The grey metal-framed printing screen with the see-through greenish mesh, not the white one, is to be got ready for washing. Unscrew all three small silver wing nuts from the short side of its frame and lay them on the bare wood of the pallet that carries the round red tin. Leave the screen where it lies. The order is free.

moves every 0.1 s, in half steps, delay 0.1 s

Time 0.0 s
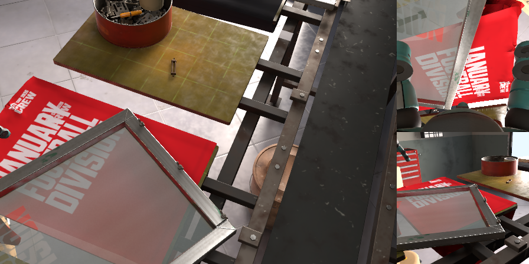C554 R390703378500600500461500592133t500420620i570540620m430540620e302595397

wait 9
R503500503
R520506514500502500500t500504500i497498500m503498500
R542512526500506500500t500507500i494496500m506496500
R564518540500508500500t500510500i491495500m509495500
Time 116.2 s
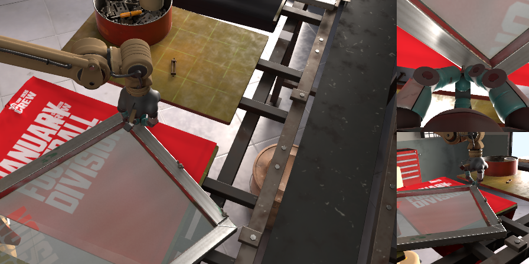C554 R473734430500600501412500547006t500485616i512507618m490506617e375642412

R499502501499396499500t499503498i501499500m505493494
R497500500499434499500t499503498i501499500m505493494
Rt499503498i501499500m505493494
R499502499500496500500t499503498i501499500m505493494
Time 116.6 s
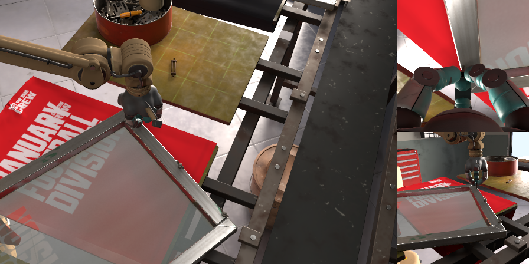C554 R473734431500600501400500499006t500485616i512507618m490506617e375642413

Rt499503498i501499500m505493494
Rt499503498i501499500m505493494
Rt499503499i500499500m504495496
Rt500501500m501498499
R497502497497500500500t500499500i501500499m499501499
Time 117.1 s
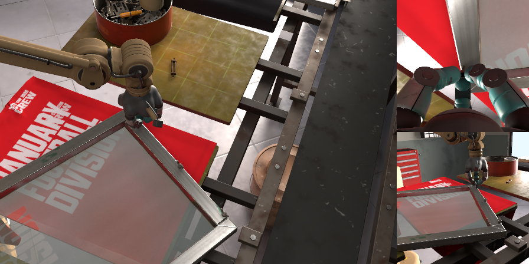C554 R473734431500600501400500499006t500485616i512507618m490506617e375642413

Ri501501499
Rt500499500i502501499m498501499
Rt500498500i502501500m498501499
R499502499499510501500t500496500i504502500m497502500
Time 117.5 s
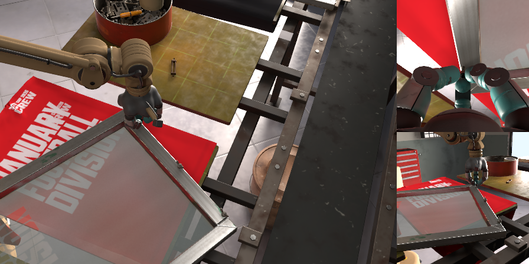C554 R473734430500600500400500498009t500484616i513508617m488507616e375642413

R499502499499546501500t500490501i510506501m490506501
R499502499499586499500t500485502i516509501m483510503
R499500499499606499500t500488503i518510502m482510504
R499498501500610500500t500492502i510506502m489506503
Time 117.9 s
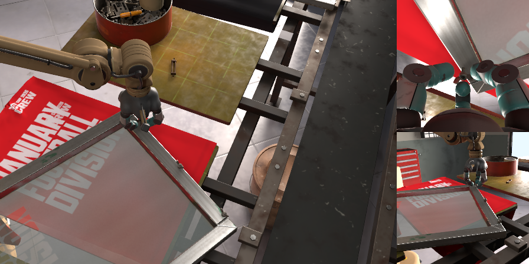C554 R473735430500600499412500548036t500471618i525515618m476514617e375642413

R500498500500610500500i504502502m495503502
R500500500499610499500t500498501i499500501
R500500500499610499500
R500500500501610499500
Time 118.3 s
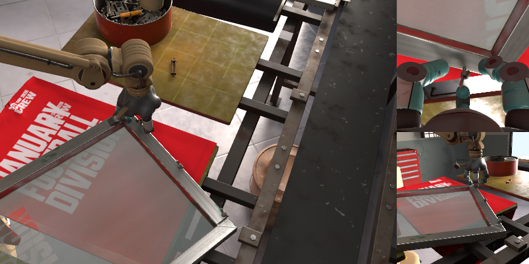C554 R473735430500600499475501597045t500467619i529517619m471517619e375642413

R500498500501610499500
R499498499500608500500
R497498500500608500500
R500500500500610500500
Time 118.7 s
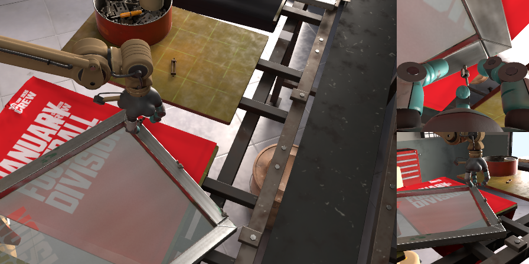C554 R473735430500600499552501585045t500467620i528516619m471517619e375642413

R500500500499610499500
R500500500499610499500
R500498500501610499500
R499498499501608499500
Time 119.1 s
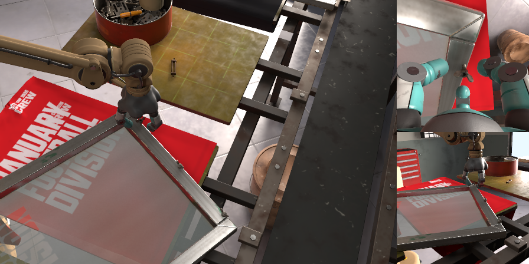C554 R473735430500600499598500521045t500467620i528516619m471517619e375642413

R499500499500608500500
R500500500500610500500
R500498500499610499500
R499498499499610499500
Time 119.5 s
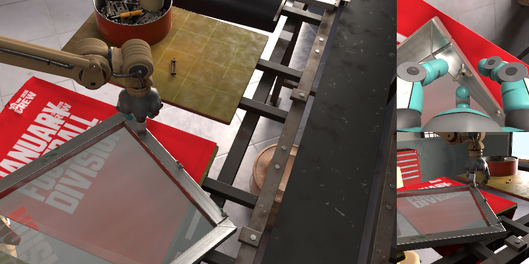C554 R473735430500600499583500445045t500467620i528516619m471517619e375642413

R497500500501610499500
R500500500501610499500
R500498500499608499500
R500498500499608499500
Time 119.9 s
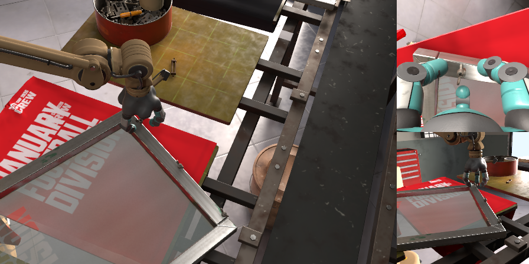C554 R473735430500600499518499402045t500467620i528516619m471517619e375642413

R499500501500610497500
R499500499501602499500
R499498499500564500500
R500498500500524500500
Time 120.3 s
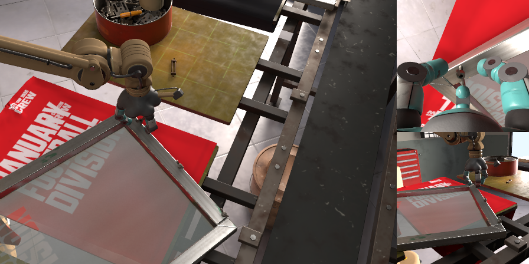C554 R473735430500600499452499412045t500467620i528516619m471517619e375642413

R499500501500504500500
hold
Rt500502500i499499500m501499500
R500498500t500506500i496498500m504498500
Rt500509500i493496500m507496500
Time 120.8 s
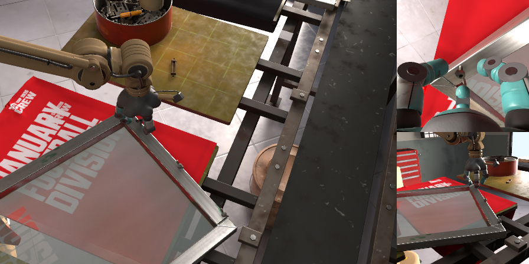C554 R473735430500600499451499413044t500468620i528516619m471516619e375642413

Rt500511500i491495500m510495500
R500498500500502500500t500508500i489494503m511494503
Rt500506500i492496503
Rt500501499
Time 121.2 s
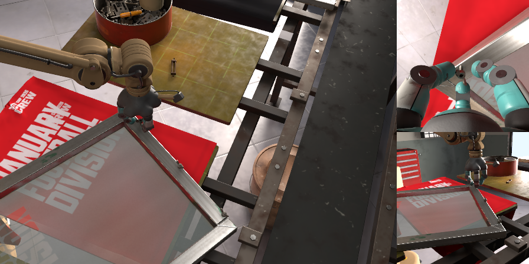C554 R473735430500600499450499413024t500478620i520511623m480511623e375642413

Rt500502498i494497498m506497498
Rt500505497i493496494m507496494
hold
R500498500500494500500t500505498i495497496m506496495
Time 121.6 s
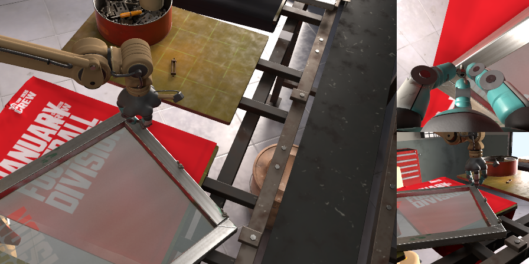C554 R473735430500600499450499413013t500481618i513508620m485509621e375642413

R500498500501456501500i498498498m503498498
R500498500501416501500i496498498m504498498
R500498500501396499500t500502499i495497496m505497497
R500498500501390499500i493496495m506496496
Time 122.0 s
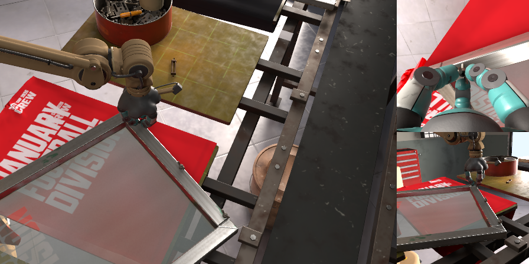C554 R473735430499600500488500401012t500483618i513508620m485508620e375642413

R499498501500390500500t500503498i492495494m507496495
R499498501500390500500t500503498i492495494m508495494
R499498501500390500500
R499498501500388500500i492495494
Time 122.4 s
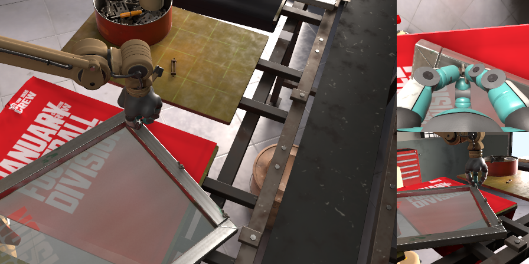C554 R473735430500600500571500430010t500484617i513507619m486508620e375642413

R497498503499390501500m507496495
R499498501499390501500
R499498501501390501500i492495493
R500498500501390501500i491495493m507497495
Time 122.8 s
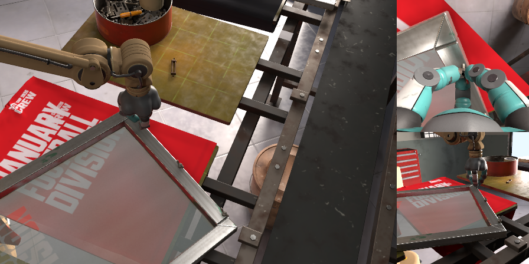C554 R473735431500600500600500503010t500484617i512507619m486508620e375642413

R499498499500390500500m507497495
R497498500500390500500
R497498500500390500500m507497496
R499498499500390500500m507497495
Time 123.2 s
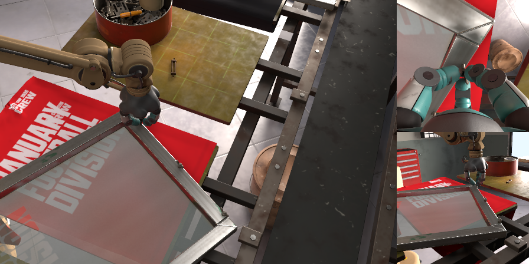C554 R473735431500600501567500574010t500485617i512507619m486508620e375642413

R497496497499390499500m507497495
R497498497499390499500i491494493m507497495
R497498497500390500500t501502499m507497496
R499498499500390500500t501502499m507498496
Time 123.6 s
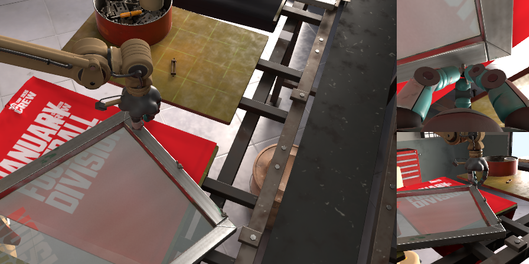C554 R473735431500600500493500600009t500485617i512507619m486508620e375642413

R499498499500390500500t501502499m507498496
R499498499499390499500t501502499i491494493m507498496
R500498497499390499500t501502499m507498496
R500498497500390500500t501502499m507498496
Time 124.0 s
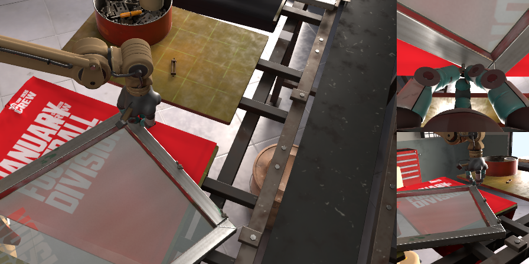C554 R473734431500600500423500564009t500484617i511507618m486508620e375642413

R500498497500390500500m508498495
R500500497500398500500t501501499i495497496m507498496
R501500499501434499500t501502498i495497497m508497496
Rt501503498i494496497m509496496
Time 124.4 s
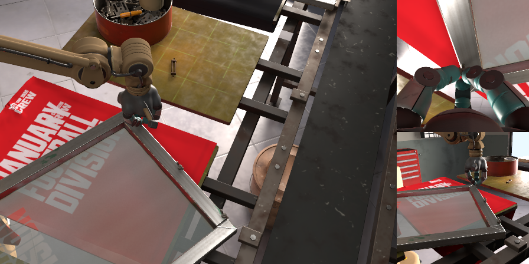C554 R473734431500600500400500501008t500484617i509505617m486508620e375642413

Ri494496497m509496495
Rm509496495
Rt500502499i496498497m507497496
Rt500501500i499499499m502499499
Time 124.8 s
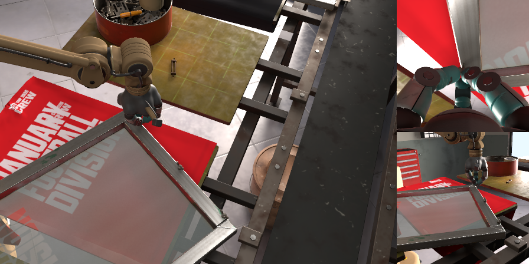C554 R473734431500600500400500499006t500485617i508505618m487508621e375642413

R500504497t500499500i501501499m499501500
Ri504502499m497502498
R501506499t500498500i504502499m497502498
Rt500498500i503502498m497502498
R500504500500508500500t500496500i504502499m496502499
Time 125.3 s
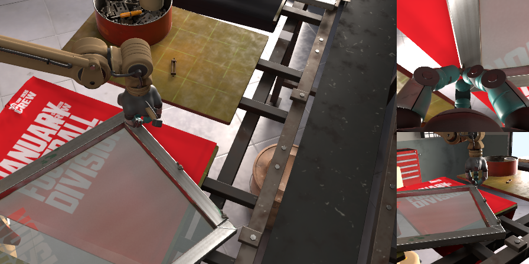C554 R473734431500600500400500499011t500483617i511506616m484509619e375642413

R500504500500546500500t500490501i510506501m492505499
R500502500500586500500t500484501i517510503m490506500
R500500500500606500500t500482502i521512504m490506501
R500498500500610500500t500490501i513507503
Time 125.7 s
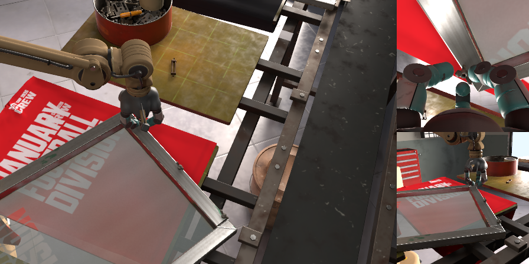C554 R473735431500600500413500549036t500469618i523513617m476514618e375642413

R500498500500610500500t500498501i506503502
R499498499500610500500
R499500499500610500500
R500500500500610500500
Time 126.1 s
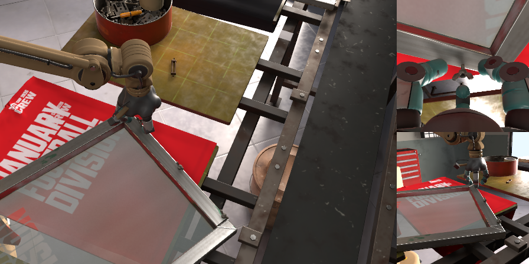C554 R473735430500600500466500594045t500467619i529517619m472516619e375642413

R500500500500608500500
R500498500500608500500
R500498500500610500500
R500498500500610500500
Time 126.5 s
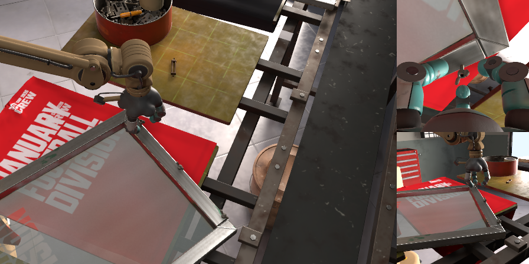C554 R473735430500600500553500585045t500467619i529517619m472516619e375642413

R499500499500610500500
R497500500500610500500
R500498500500608500500
R500498500500608500500
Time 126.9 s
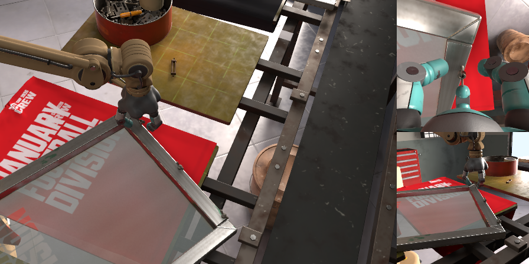C554 R473735431500600500598500521045t500467619i529517619m472516619e375642413

R500500500500610500500
R499500499501610499500
R499498499501610499500
R499498499500610500500
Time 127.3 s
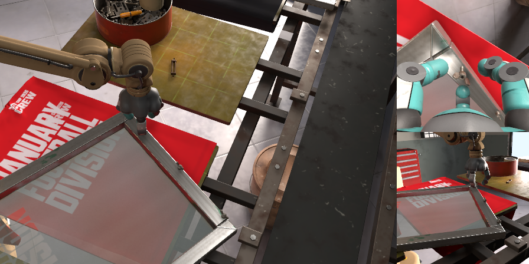C554 R473735430500600500588500453045t500467619i529517619m472516619e375642413

R500500500500610500500
R500500500500608500500
R499498501500608500500
R499498501500610500500
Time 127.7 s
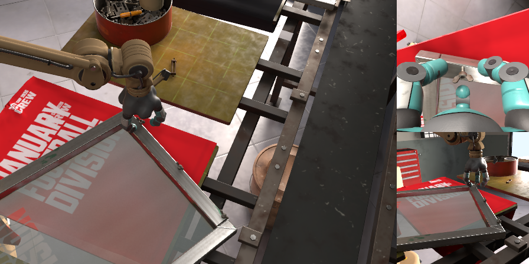C554 R473735430500600500517500402045t500467619i529517619m472516619e375642413

R500500500500610500500
R499500499499602499500
R499498499499566499500
hold
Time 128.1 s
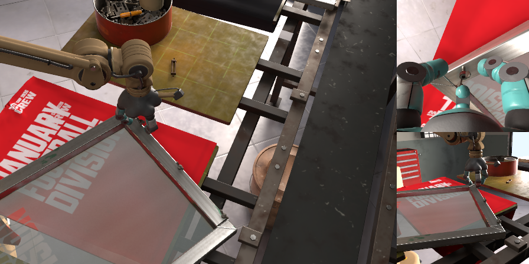C554 R473735430500600500454500411045t500467619i529517619m472516619e375642413

hold
R500500500
Rt500501500m501499500
Rt500504500i497498500m504498500
hold
Rt500504500m504498500
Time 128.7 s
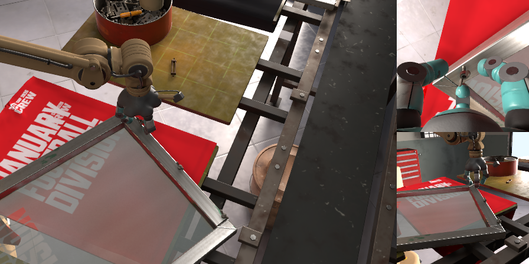C554 R473735431500600500450500413042t500469619i528516619m474515619e375642413

Rt500504500i496498500m504498500
R499500499501502501500t500504500m504498500
Rt500504500i497498500m504498500
Rt500505500i496498500m504497500
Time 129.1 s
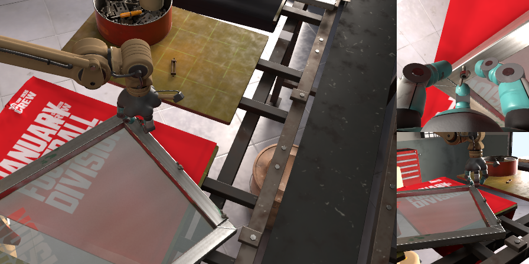C554 R473735430500600500450500414033t500474619i525514619m477513620e375642413

Rt500505500i496498500m505497500
Rt500505500i496498500m506497503
Rt500505500i496498500m506497502
Rt500505500i495497501m507496500
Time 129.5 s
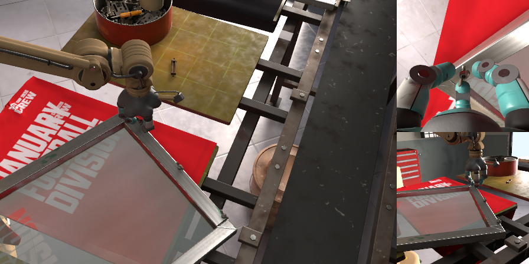C554 R473735430499600500450500414024t500479620i521512619m481511622e375642413

Rt500505500i495497503
Rt500505500i494497502m502499499
R501500499501492499500t500505500i494496500
R503500500501456499500t500505500i496498499
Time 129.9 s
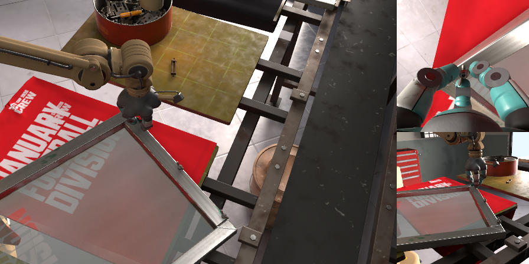C554 R473735430500600500450500413016t500485620i518510623m484509623e375642412

R501500501500416500500t500505499i499499499
R499500501500394500500t500503498i496497498m506497498
R500500500500390500500t500504496i491495495m510494495
R500498500500390500500t500506495i488493493m513493493
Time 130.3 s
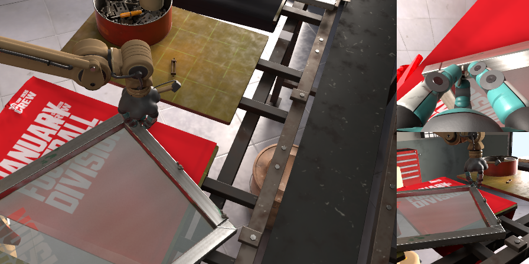C554 R473735430500600500509500400014t500487620i517510623m483510623e375642413

R500500500500390500500m511494493
R500500500501388499500t500507495i489494494m507496496
R500498500501390499500
R500498500500390500500
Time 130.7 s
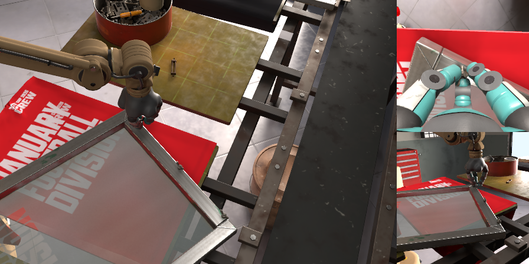C554 R473735430500600501578500438010t500486619i515509623m487507622e375642413

R500500500500390500500
R500500500500390500500
R499498499500390500500
R499500499500390500500
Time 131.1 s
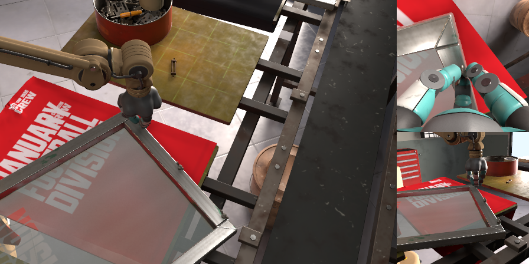C554 R473735430500600500599500513009t500486620i514508622m487507622e375642413

R500500500500390500500
R500498500500390500500i491493494m506496496
R500500500501390499500i491493494m506496496
R500500500501390499500i492493494
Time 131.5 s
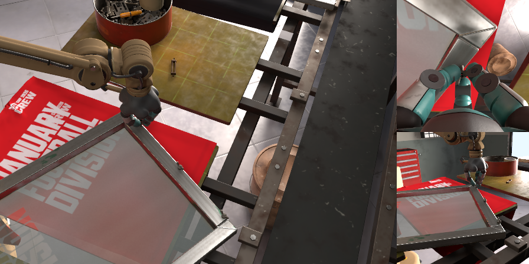C554 R473735430499600500559500581009t500485620i514508622m488507621e375642413

R499500499499390499500i494494496m504496498
R499500499499390499500t500509495i496495497m503497498
R501500499500390500500i496495497m503496498
R501500499500390500500t500510494i496494497m503496497
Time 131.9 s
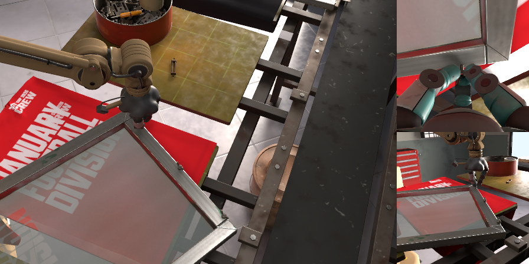C554 R473735431500600500492500600008t500485620i512507621m488507621e375642413

R500500500500390500500i497494497m504495497
R500500500500390500500i497494497m503495497
R500500500500390500500i497494497m502495498
R500500500501390499500i497494497m501495498
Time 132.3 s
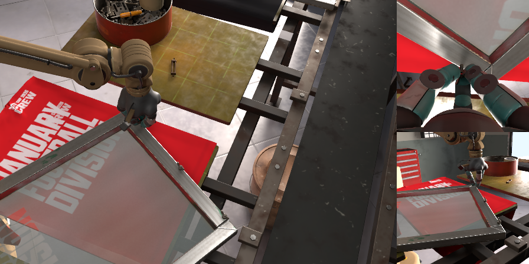C554 R473734430500600500423500564007t500485620i512507621m489507621e375642413

R500500500501396499500i497494497m501495498
R500498500500434500500t500511493i497493497m501495498
R501494501i498493497m500495498
R500490503i498493497m500495499
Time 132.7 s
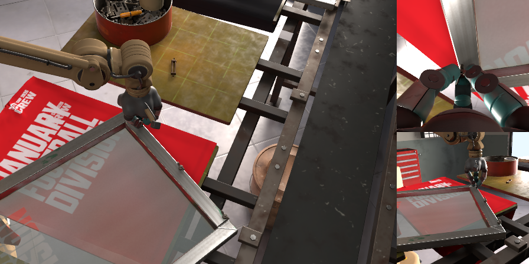C554 R473734430500600500400500499007t500485620i512507621m489507621e375642413

R500486503i498493497m500495499
R500484500t500504498i495497497m505497497
R499484499t500505499i495497497m506497496
R499490499
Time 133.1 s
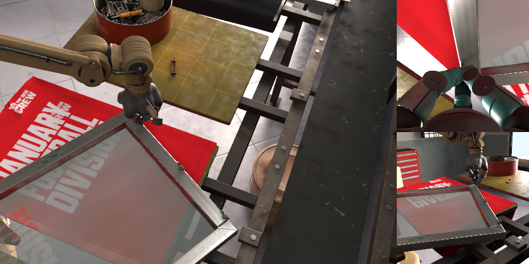C554 R473732431500600500400500499001t500490617i509505620m490506620e374641413

Rt500506498
R500498500t500506497i495497497m505497497
hold
hold
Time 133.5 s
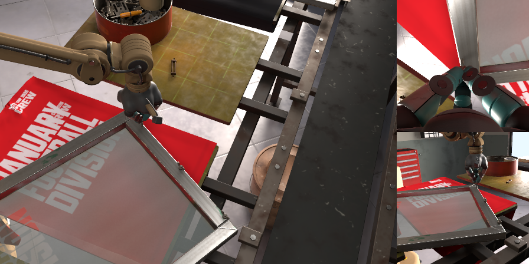C554 R473731430500600500400500500000t500492618i508505619m491505619e374640412

Rt500503498
Rt500502499i496498497m504498497
R500494500t500493502i503502500m497502500
R500492500t500481503i510506500m490506500
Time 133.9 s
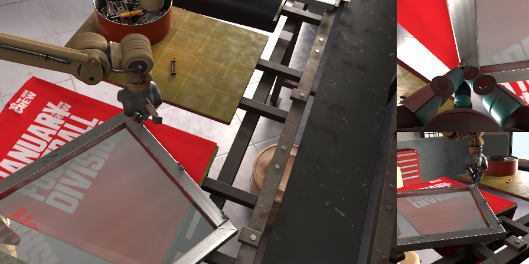C554 R473730430500600500400500500000t500491619i510506620m490506620e374640412

Rt500476501i518510501m482510501
Ri517510500m483510500
Ri514508500
R499498499500516500500
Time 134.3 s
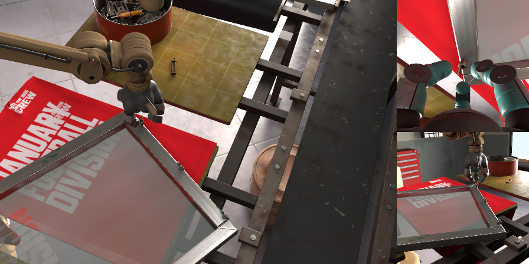C554 R473730430500600500400500500037t500469620i524514619m476514619e374640412

R499498499500556500500
R500500500500592500500
R500500500500606500500
R499498501500608500500
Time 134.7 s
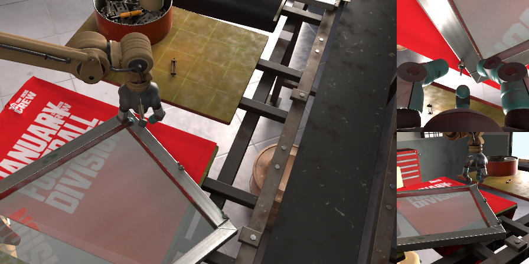C554 R473730430500600500415500553044t500468620i528516619m472516620e374640412

R499498501500610500500
R500500500500608500500
R500500500500608500500
R499498499500608500500
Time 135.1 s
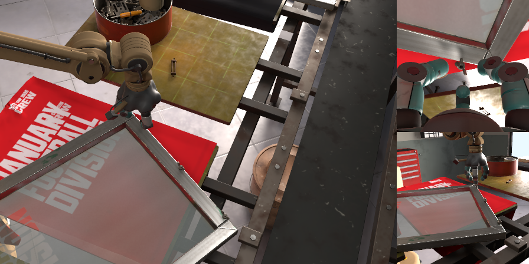C554 R473730430500600500479500598044t500468620i529516619m472516620e373640412

R499498499501608501500
R500500500501608501500
R500500500500608500500
R500498500499610501500
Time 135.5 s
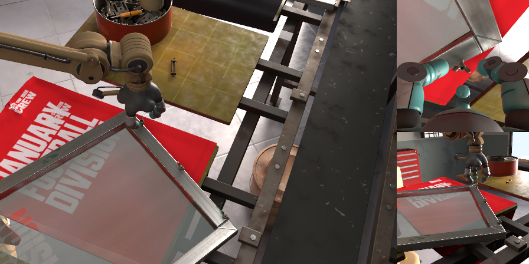C554 R473730430500600500555500583044t500468620i529516619m472516620e373640412

R499498499500610500500
R500500500500592500500
R500500500500550500500
hold
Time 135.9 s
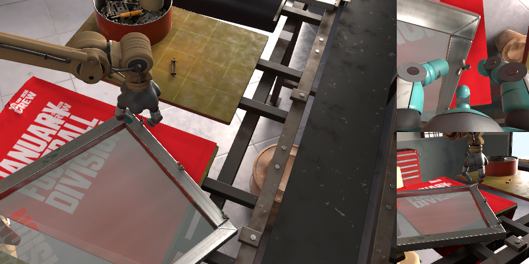C554 R473730430500600500594500535044t500467620i529516619m472516620e374640412

hold
R499508499
R500518497
R501522499
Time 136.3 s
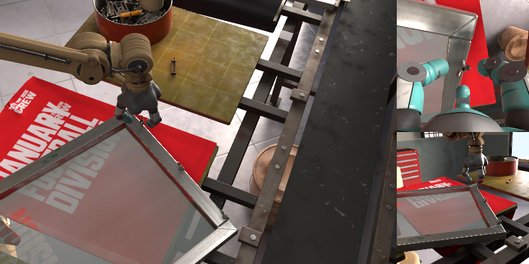C554 R473732430500600500594500535044t500468620i529516619m472516620e374641412

R501522499500506500500
R500512500500538500500
R500504500500574500500
R499500499500592500500
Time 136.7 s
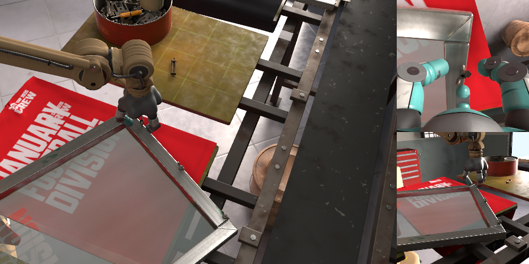C554 R473735430500600500600500509044t500468620i529516619m472516620e375642413

R499500499500594500500
R500498500500594500500
R500498500500594500500
R500498500500594500500
